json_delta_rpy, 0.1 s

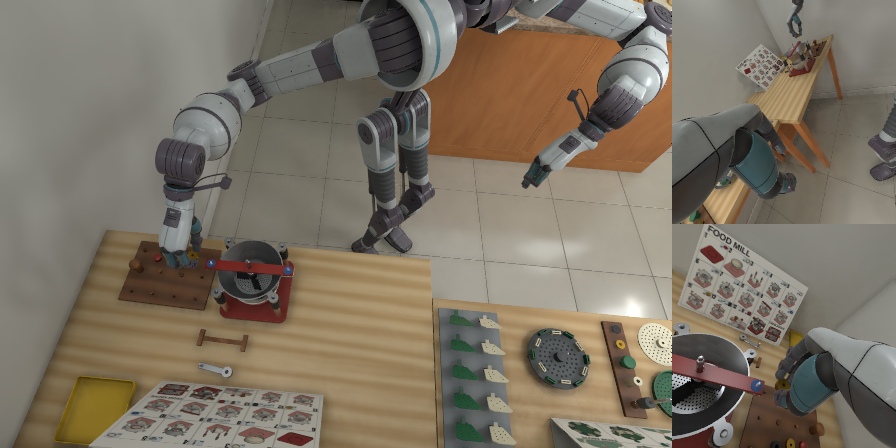R 13 -836 209, 0 -1 -100, 53 -85 1, 16, tips 22 40 153, 34 76 154, 9 76 155. L 414 23 225, -2 -2 -100, 2 100 -2, 23, tips 21 -28 153, 22 -88 154, 9 -54 93. Base. Camera 552 -855 1113, -36 34 -87, 64 77 3

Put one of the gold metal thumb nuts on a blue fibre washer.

{"right": {"position": {"x": 7.5, "y": 6.4, "z": 4.9}, "rotation": {"roll": 0.1, "pitch": 0.1, "yaw": -0.3}, "grip": 0.01}, "left": {"grip": 0.20}}
